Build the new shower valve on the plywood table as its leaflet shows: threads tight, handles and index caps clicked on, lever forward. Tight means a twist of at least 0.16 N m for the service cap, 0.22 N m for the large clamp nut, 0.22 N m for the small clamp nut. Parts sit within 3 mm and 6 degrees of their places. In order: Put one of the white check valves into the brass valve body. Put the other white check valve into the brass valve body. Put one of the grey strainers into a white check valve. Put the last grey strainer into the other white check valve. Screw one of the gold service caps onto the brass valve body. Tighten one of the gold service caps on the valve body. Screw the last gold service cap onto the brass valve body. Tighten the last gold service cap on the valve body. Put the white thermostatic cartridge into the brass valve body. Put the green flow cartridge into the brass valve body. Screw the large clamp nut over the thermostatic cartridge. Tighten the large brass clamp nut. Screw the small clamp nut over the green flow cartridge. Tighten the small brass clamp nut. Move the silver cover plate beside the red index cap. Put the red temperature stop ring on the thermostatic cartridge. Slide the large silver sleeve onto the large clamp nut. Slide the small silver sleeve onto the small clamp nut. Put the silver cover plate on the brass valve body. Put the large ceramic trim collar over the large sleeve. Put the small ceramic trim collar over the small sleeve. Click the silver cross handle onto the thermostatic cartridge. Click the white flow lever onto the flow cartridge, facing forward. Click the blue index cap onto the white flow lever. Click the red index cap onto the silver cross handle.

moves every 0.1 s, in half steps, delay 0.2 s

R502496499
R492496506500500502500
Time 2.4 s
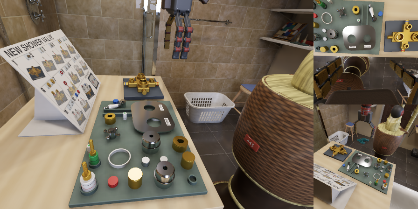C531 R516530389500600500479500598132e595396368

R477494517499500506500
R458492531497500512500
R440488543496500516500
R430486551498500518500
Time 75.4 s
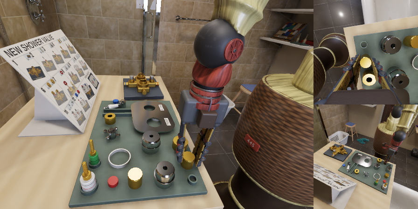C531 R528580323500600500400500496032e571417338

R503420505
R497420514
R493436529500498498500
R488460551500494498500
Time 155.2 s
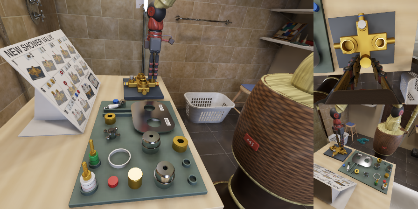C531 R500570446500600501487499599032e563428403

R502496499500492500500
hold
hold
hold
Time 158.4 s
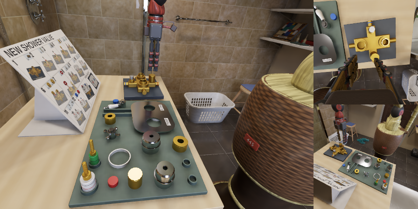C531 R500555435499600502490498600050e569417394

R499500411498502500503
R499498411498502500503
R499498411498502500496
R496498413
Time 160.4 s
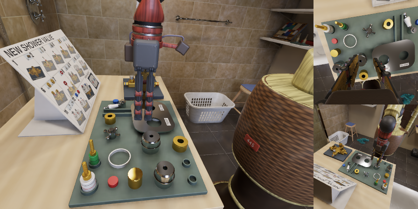C531 R495557338500600501498499600046e568413347

R497504417
R499510419498502501500
R499526428
R498538440498500500500
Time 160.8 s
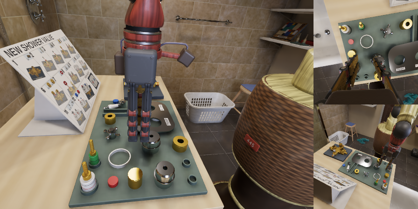C531 R494558321500600501499499600046e566415341

R500542467
R500538490
R503522505
R503504505
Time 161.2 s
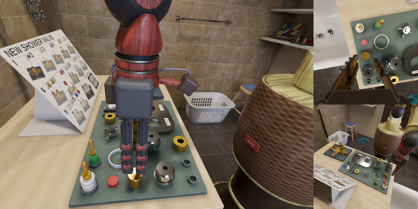C531 R494567308500600501499499600046e561422333

hold
hold
hold
hold
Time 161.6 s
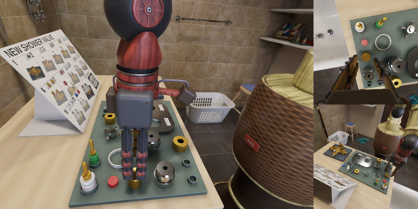C531 R494569308500600500499500600046e561422333

hold
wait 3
R501498506
hold
hold
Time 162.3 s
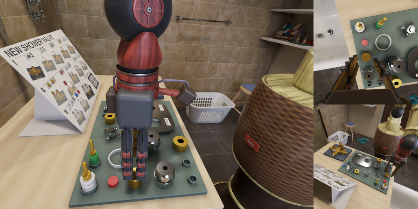C531 R494569308500600500499500600046e561422333

R501496502
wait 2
R501502502
R501508502500500500503
R501518502
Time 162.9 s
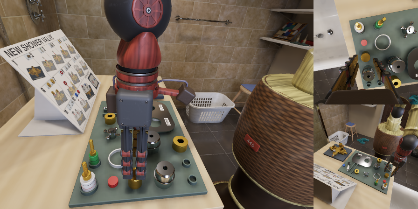C531 R494569309500600500499500600046e561422333

R500524502
R500530502
R500528502500500502496
R503524503
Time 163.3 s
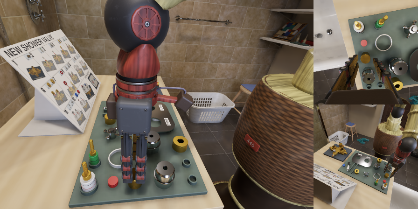C531 R494573309500600500499500600048e559425332

R505516503
R503506503498500500505
hold
hold
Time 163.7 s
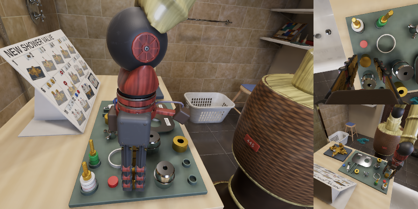C531 R494579309500600500499500600049e556428331

hold
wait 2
R501498502500500500484
hold
hold
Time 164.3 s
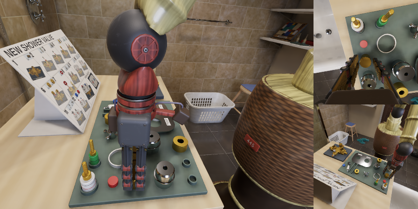C531 R494579309500600500499500600044e556428332

hold
hold
hold
R501496502
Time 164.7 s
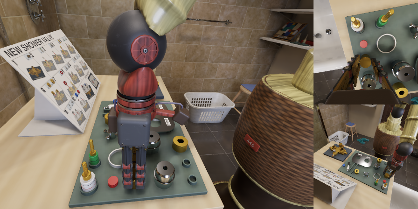C531 R494580309500600500499500600033e556428332

hold
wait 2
R501476502
R502454500
R500428500
